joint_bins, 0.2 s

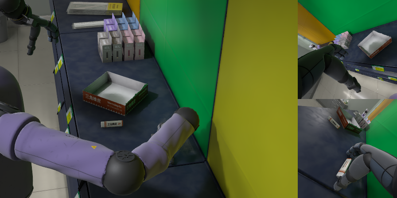R joints 48 85 -55 91 114 -53 -48, 428 -485 19, 2 1 -100, 73 68 2, 83, tips 17 -11 104, 26 92 107, 7 92 107. L joints 112 7 -83 101 76 -97 92, 412 -40 233, 0 0 -100, -100 0 0, 83, tips 17 11 104, 26 -92 107, 7 -92 107. Torso joints 555. Camera -531 -979 923, 71 42 -56, 52 -85 3

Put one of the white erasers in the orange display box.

127 128 127 128 128 130 127 255 128 128 128 128 128 128 128 128 128 128 128 128 128 128 128 128 255 128 128 128 128 128 128 128 128 128 128
